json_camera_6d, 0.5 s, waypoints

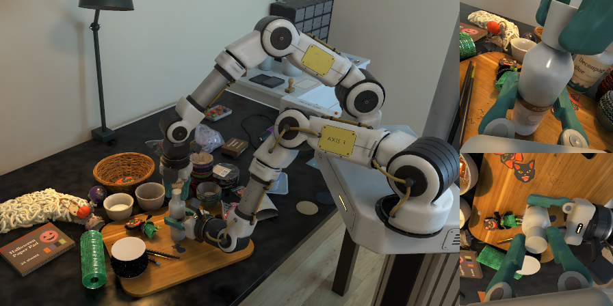R -138 104 1128, -5 86 52, 96 18 -22, 24. L -145 169 1172, -80 -21 57, 60 -40 69, 40. Camera 1598, 4 -86 -52
{"right": {"position": [-0.138, 0.104, 1.128], "rotation": [0.281, -0.484, 0.829, 0.959, 0.183, -0.218], "gripper": 0.024}, "left": {"position": [-0.145, 0.169, 1.172], "rotation": [-0.081, -0.893, -0.442, 0.601, -0.398, 0.694], "gripper": 0.040}}

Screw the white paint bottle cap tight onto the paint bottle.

{"right": {"position": [-0.139, 0.106, 1.131], "rotation": [0.983, -0.058, 0.173, 0.178, 0.517, -0.838], "gripper": 0.015}, "left": {"position": [-0.145, 0.169, 1.172], "rotation": [-0.075, -0.894, -0.441, 0.600, -0.394, 0.696], "gripper": 0.030}}
